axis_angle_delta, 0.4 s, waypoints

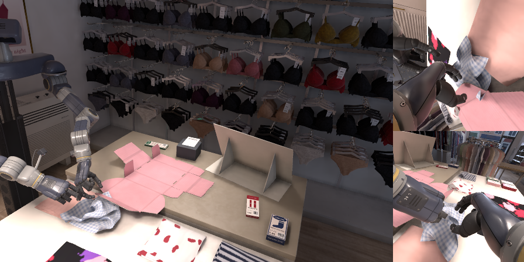R 653 -195 96, 10 51 -85, 98 10 18, 37, tips 15 21 125, 24 73 125, 6 73 125, -10 40 66, -21 39 60. L 664 -94 60, 58 29 -76, -6 95 32, 41, tips 15 -19 124, 24 -74 125, 7 -75 126, -10 -40 66, -21 -39 60. Base. Camera 1460 -783 820, -40 82 -41, 88 46 7

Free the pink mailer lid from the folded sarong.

right position: 0.0 0.0 0.0; gripper: 3.7; thumb: 0.0 0.0 0.0; index: 0.0 -0.1 0.1; middle: 0.0 0.0 0.0; ring: 0.0 0.0 -0.1; little: 0.0 0.0 0.0
left position: 1.6 0.7 -2.0; rotation: -0.36 -0.70 -0.62 0.3; gripper: 3.3; thumb: 0.0 -0.4 -0.1; index: 0.0 0.2 0.0; middle: -0.1 0.3 -0.1; ring: 0.0 0.0 0.0; little: 0.0 0.0 -0.1
base: 0.0 0.0 0.0
